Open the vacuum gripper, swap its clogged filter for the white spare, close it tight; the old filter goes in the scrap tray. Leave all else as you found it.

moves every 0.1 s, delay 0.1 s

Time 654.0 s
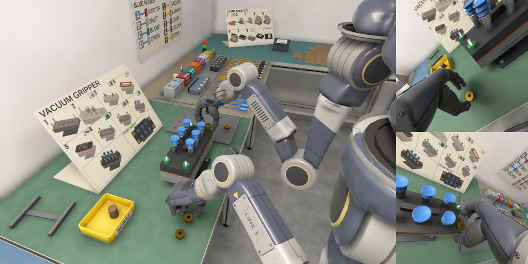C535 R508620431501600500421501562036t515521624i524572626m506572625r490540566l479539559e571618374 L494642359500600500592500461037t515479625i524427626m506427626r490460566l478461559e549620281

R500498499500448501500e468491515
R500499500500449501500
R500499500500461501500
R501498500500481500500
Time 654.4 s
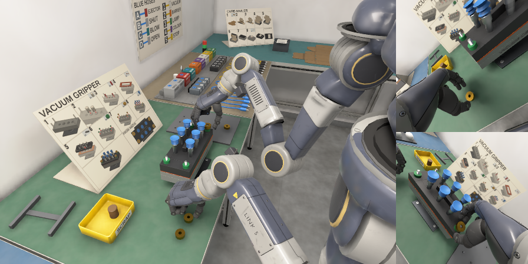C535 R508620431500600501400500490036t515521624i524572626m506572625r490540566l479539559e560615381 L493642359500600500592500461037t515479625i524427626m506427626r490460566l478461559e549620281

hold
hold
hold
hold
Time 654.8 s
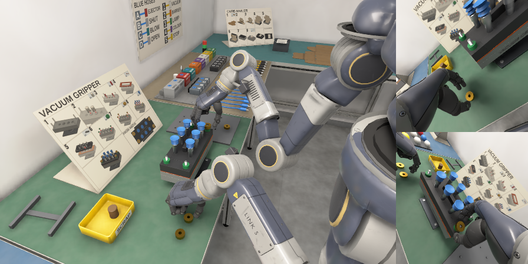C535 R509620431500600500402500481036t515521624i524572626m506572625r490540566l479539559e556613384 L494642359500600500592500461037t515479625i524427626m506427626r490460566l478461559e549620281

Rt500504500i500495500m500496500
Rt500505500i500494500m500495500
Rt500505500i500494500m500495500
Rt500505500i500494500m500495500
Rt500504500i500494500m500495500
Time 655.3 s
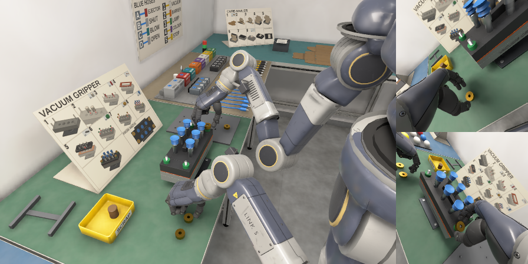C535 R509620431500600500402500481026t515526624i524567626m506568625r490540566l479539559e556613384 L494642359500600500592500461037t515479625i524427626m506427626r490460566l478461559e549620281

Rt499500500i500494500m500495500
Ri499494500m500495500
Rt501519495i498491497m500492497r500500499l500500499
Rt504537484i497484493m499485492r500500497l500500497
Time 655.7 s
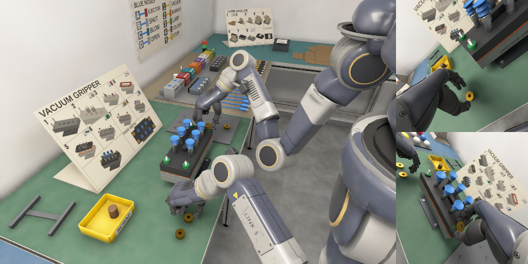C535 R508620431500600500402500481021t515526625i524561626m506563626r490540566l479539559e556613384 L493642359500600500592500461037t515479625i524427626m506427626r490460566l478461559e549620281

Rt507549473i496478489m499479488
R501499500500504501500t506546474r500500497l501501497
R500499500500522500500t506546474i495476489m501478488r500500497
R499499499500541500500i493475488m504482490l501501498
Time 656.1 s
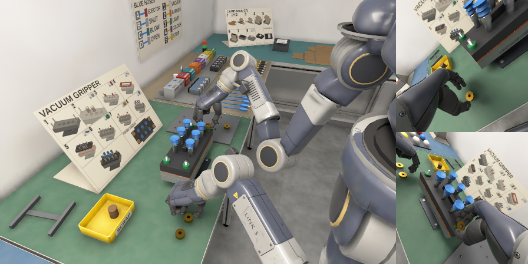C535 R509620431500600500401500484013t516532624i527560625m501559623r490540563l479539556e557614383 L494642359500600500592500461037t515479625i524427626m506427626r490460566l478461559e549620281

R499500499501550500500t506544475r500500497l500500498
R500500497500551500500
R500500495500551500500i496472487m494480490r500501497l500500498
R501500497500551500500t514545475m494478489l500501498e504500487
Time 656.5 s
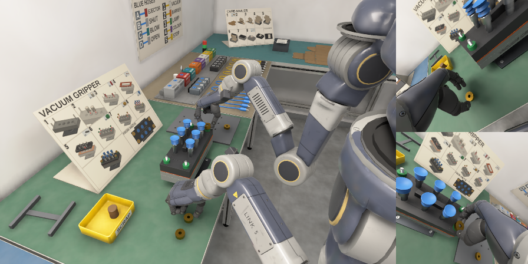C535 R508620432501600500414501550015t508532623i523561626m511562624r490540559l479540554e569618375 L494642359500600500592500461037t515479625i524427626m506427626r490460566l478461559e549620282

R501500498500551500500t518544475i496475488m494477488r500501498
R501500498501548500500
R501499498501530500500t520544475m500478489r500501499l500501499
R500499498500511500500t520543475i494474487m501482491
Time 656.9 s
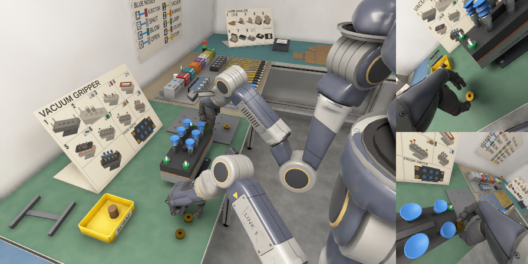C535 R508620432500600500472500596011t506534622i525560625m504559624r490541557l479541552e567616370 L493642359500600500592500461037t515479625i524427626m506427626r490460566l478461559e549620281

hold
Rt519543474i493473486m497481489r499501499
Rt514534485i493479491m496484492
R497499497t505512497i498492498m501495498r500501500
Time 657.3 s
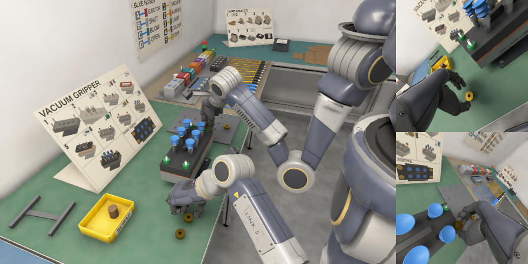C535 R509620432500600500481500598012t509533623i526561626m506558624r490542556l478542551e565616370 L494642359500600500592500461037t515479625i524427626m506427626r490460566l478461559e549620282

Rt500499500i501499500m505503501r501499501
Rt499498500i500501500m502504501
Rt499497499i500502499m502505500
R496499497500499500500t500497499i500503499m502505500
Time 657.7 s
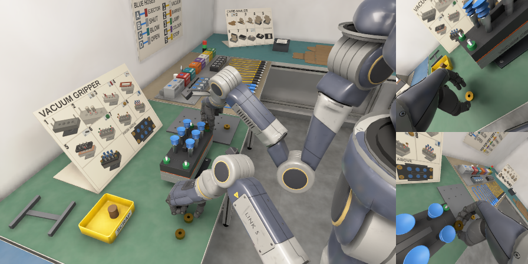C535 R509620432500600500482500598016t508531623i527563626m508560624r491542557l478542551e565616370 L494642359500600500592500461037t515479625i524427626m506427626r490460566l478461559e549620282

R497499497t504490500i500510499m501513500r500499502l500498504
Rt507490502i498509500m500513501r499499506l500499503
Ri497505500m497508501l500498505
Rt503499501m497500501l500500503
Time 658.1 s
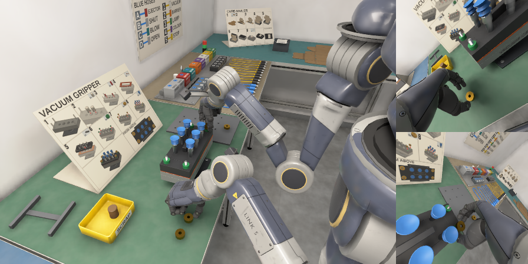C535 R508620431500600500481500598035t512522623i527572625m509572624r491540560l478540554e565616369 L493642358500600500592500461037t515479625i524427626m506427626r490460566l478461559e549620281

R501499499500497500500t501502500r500500502l500500503
R501500499500478500500r500500502
R501500500500459500500m500499500r500500502l500500502
R501499500499451500500r500500502
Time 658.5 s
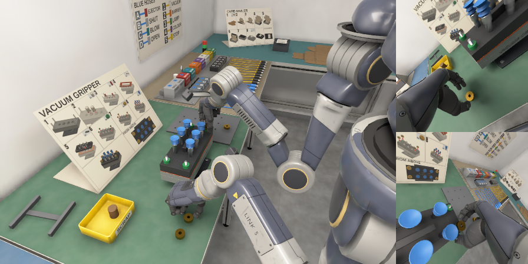C535 R508620431501600500467500594037t515521624i524572625m506573625r490540564l478540557e567617371 L493642358500600500592500461037t515479625i524427626m506427626r490460566l478461559e549620281

R501499500499449501500
R501499500500448501500r500500501l501499501
R501498500500448501500
R500498500500449501500i499500500e465490518
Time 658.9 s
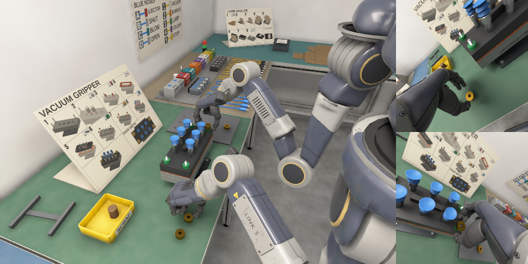C535 R508620431501600500411501545036t515521624i524572625m506572625r490540566l478540559e568617376 L494642359500600500592500461037t515479625i524427626m506427626r490460566l478461559e549620281

R500498500500453501500
R501498499500471501500
R501499500500490501500
R501499499
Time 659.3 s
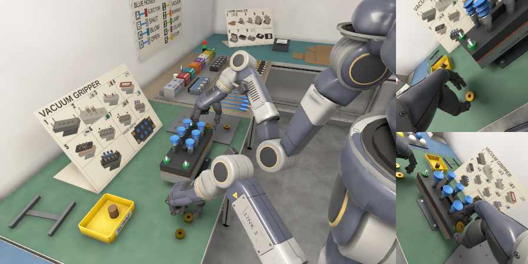C535 R508620431500600500402500482036t515521624i523573625m506572625r490540566l479539560e556613383 L493642359500600500592500461037t515479625i524427626m506427626r490460566l478461559e549620281

hold
hold
hold
Rt500505500i500496500m500495500
hold
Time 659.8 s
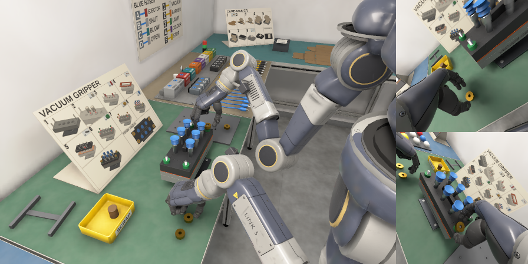C535 R508620431499600500402499481036t515521624i523573625m506572625r490540566l479539560e556613384 L494642359500600500592500461037t515479625i524427626m506427626r490460566l478461559e549620281

Ri500496500m500495500
Rt500504500i500496500m500495500
Rt500504500i500496500m500495500
Rt500499500i500496500m500495500
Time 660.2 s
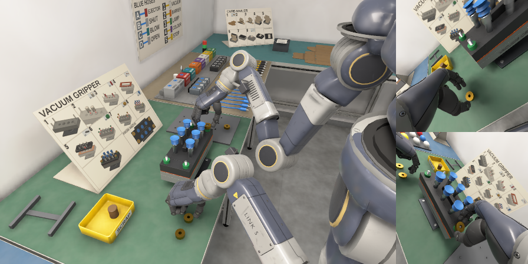C535 R508620431499600500402499481026t515526624i523567625m506566625r490540566l479539560e556613384 L494642359500600500592500461037t515479625i524427626m506427626r490460566l478461559e549620281

Ri500496500m500499500
Ri500496500
R501500499500512499500i500495500
R501500499500532499500i500495500
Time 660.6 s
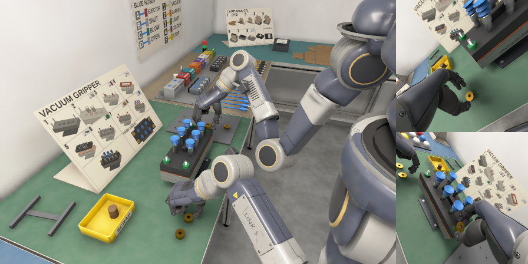C535 R508620431499600500402499481023t515525624i523562625m506564626r490540566l479539560e556613384 L493642359500600500592500461037t515479625i524427626m506427626r490460566l478461559e549620281

R501500499500546500500t501508498i500497499m500495498
R502500499501551500500t502525493i498490496m499488495r500500498l500500498
R502500500501551500500t505539483i497482492m499480490r500500497
R501500501500551500500t506543477i496478489m498475486r500500497l501500497
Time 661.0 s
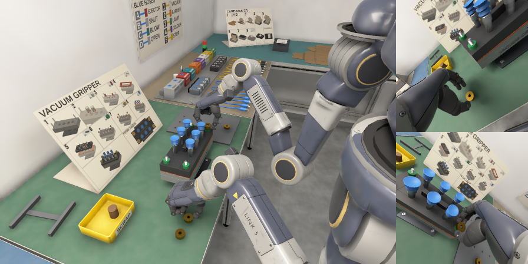C535 R508620431501600500409501542017t515529624i524559625m506563625r490540566l479539559e567617376 L494642358500600500592500461037t515479625i524427626m506427626r490460566l478461559e549620281

R502499501500552500500m498474486r500500497e495497487
R502499500501552500500t507540480i496480491r500500497l501501498
R504499501501540500500t508540479i498479490r500500497l500500498
R504499500500520499500t510542477i496479490m499472485r500500497l500500498
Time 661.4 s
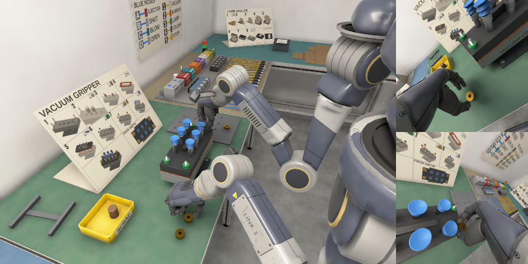C535 R507620431500600500464500593015t512531623i523558624m505564626r490540562l479540556e567617370 L493642358500600500592500461037t515479625i524427626m506427626r490460566l478461559e549620281

Rl500500498
Rr500501497l500501498
Rt511542477i494491496m498470483l500501498
Rt505523491i496496498m498483493r500500499l500500499
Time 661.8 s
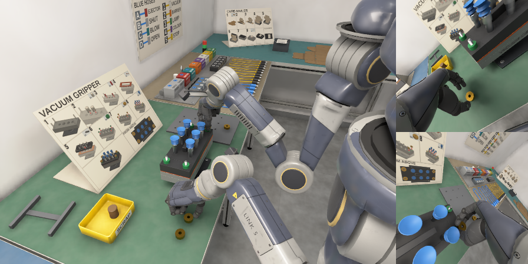C535 R507620431500600501481499598010t512532623i527549621m507565626r490540558l479540553e565616369 L493642359500600500592500461037t515479625i524427626m506427626r490460566l478461559e549620281

Rt500499500i501500500m500499500r500499502l500499501
R506500501t500498500i502500499m501501500
Rt500497500i502502499m501502499r500500501
Rt500497500i501503499m500502499
